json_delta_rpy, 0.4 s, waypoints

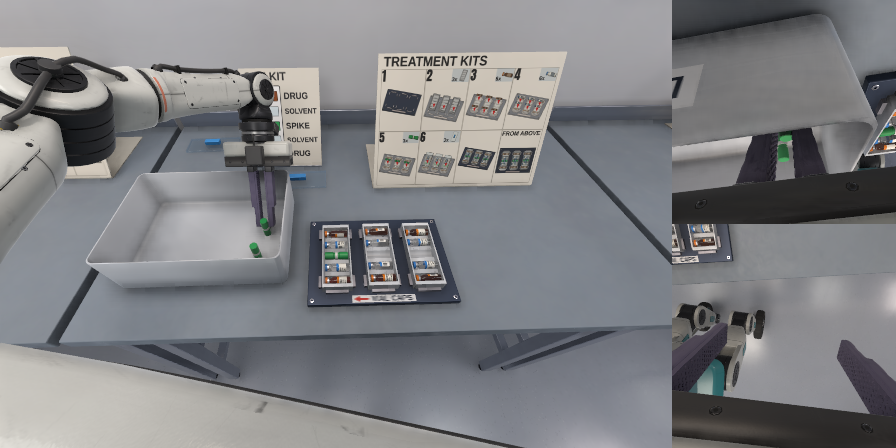R 290 -329 322, 0 0 -100, 0 -100 0, 128. L 473 229 36, -56 -11 -82, 19 -98 0, 15. Base. Head 10 52. Camera 144 13 488, 60 11 -79, 17 -98 0

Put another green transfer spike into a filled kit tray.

{"left": {"position": {"x": 0.5, "y": -2.8, "z": 50.5}, "rotation": {"roll": 0.1, "pitch": -0.5, "yaw": -0.5}, "grip": 0.07}, "base": {"forward": 0.1, "left": -0.1, "turn_left": 0.0}}
